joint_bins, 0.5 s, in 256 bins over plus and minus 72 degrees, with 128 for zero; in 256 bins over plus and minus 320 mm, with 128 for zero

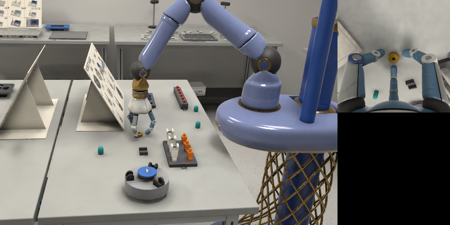R joints 25 48 19 105 -28 32 -111, 509 -78 840, 0 0 -100, -56 83 0, 45, tips 0 -31 146, 26 15 145, -26 15 145. Torso joints 591. Base. Camera 621 1336 1526, -15 -91 -39, -99 14 4

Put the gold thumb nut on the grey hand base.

128 128 128 128 128 128 128 55 128 130 128 127 127 128 129 127 128 128 128 128 128
